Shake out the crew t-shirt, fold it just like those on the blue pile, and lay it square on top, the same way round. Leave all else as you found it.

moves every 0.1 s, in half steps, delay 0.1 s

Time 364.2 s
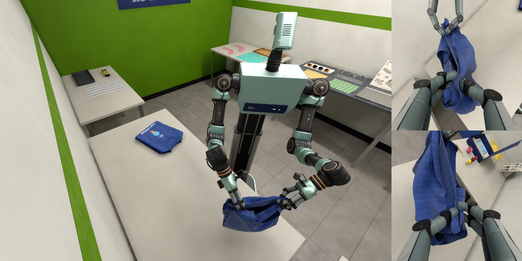C542 R545684338542573446494443418000t500496642i512509646m488509646e527685436 L589684340425564484517543589000t500507643i512493645m488491646e641683421

R476486501487516505500 L474486465478510504500
R474490501486516505500 L474486465478510504500
R476490501486516505500 L474490467478508504500
R476490501488516505500 L473490469481508506500
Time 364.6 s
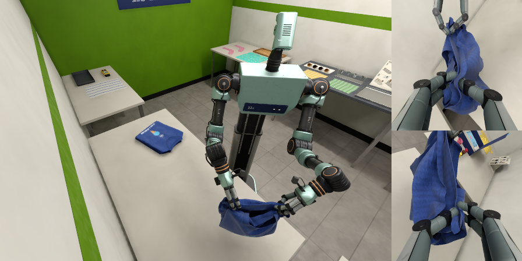C542 R540682337534569437488436424000t500496642i512509646m488509646e526687439 L584682333423560481522554581000t500507643i512493645m488491646e639680417

R476490503488516505500 L473492469481508506500
R476492503488516505500 L471492469481508506500
R478494504487516505500 L471494471481508506500
R480494504487516505500 L469492475483508506500t500489495i500509497m500510496
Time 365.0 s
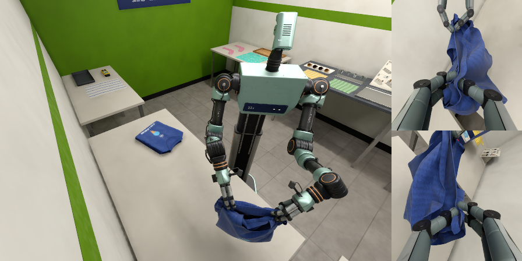C542 R534681337523564427481429432000t500496642i512509646m488509646e526689445 L577681326418553478524567571000t500507643i512493645m488491646e636676413

R481496506488514505500 L471494477483506506500t500491496i500507497m500509496
R483496506490514505500 L471494477485506506500i500508497
R483496506490514505500 L471496477485506506500
R485496506488514505500 L472496479485506506500
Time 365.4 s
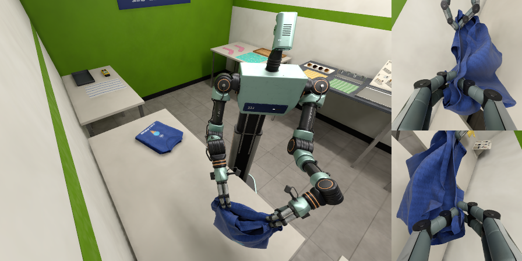C542 R530680338513559420478424440000t500496642i512509646m488509646e528691449 L570680320415548476525575562000t500507643i512493645m488492646e634673410

R483496508489514507500 L472498481487506505500
R485498510491514507500 L474496485486506505500
R487498509490514505500 L474496487487506505500
R489498507490512505500 L474498487488504503500
